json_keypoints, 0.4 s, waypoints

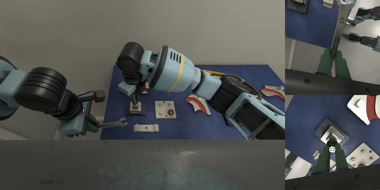R 423 33 103, 0 0 -100, 80 -60 0, 13. L 278 160 143, 1 -21 -98, -100 -7 0, 12. Base. Head 0 54. Camera 114 0 552, 59 0 -81, 0 -100 0
{"right": {"points": [422.6, 33.2, 223.5, 409.7, 42.7, 103.5, 435.8, 23.2, 103.5]}, "left": {"points": [276.2, 184.8, 260.6, 261.9, 159.1, 143.1, 294.1, 161.3, 143.2]}, "base": [0.0, 0.0, 0.000], "head": [0.000, 0.944]}

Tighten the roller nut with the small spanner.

{"right": {"points": [422.9, 33.2, 223.6, 414.0, 44.2, 103.6, 431.9, 21.8, 103.6]}, "left": {"points": [276.3, 184.9, 260.8, 268.1, 159.5, 143.3, 288.0, 160.8, 143.4]}, "head": [0.000, 0.943]}
